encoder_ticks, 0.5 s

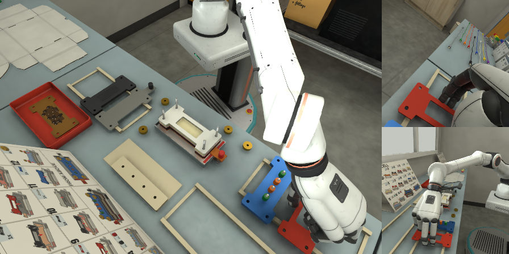R joints -64 58 44 16 63 -75, 320 783 29, -1 2 -100, -31 95 2, 49, tips 22 31 176, 33 102 178, 8 102 178, -14 58 83, -30 58 76. Torso joints 428. Base. Camera 632 753 561, -32 -48 -82, -85 53 2
1323,2707,2544,2226,2764,1195,49,22,31,176,33,102,178,8,102,178,-14,58,83,-30,58,76,428,0,0,2048

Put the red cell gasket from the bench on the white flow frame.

1323,2704,2527,2211,2785,1201,35,22,43,174,33,96,177,9,96,176,-14,60,80,-30,59,72,428,0,0,2048
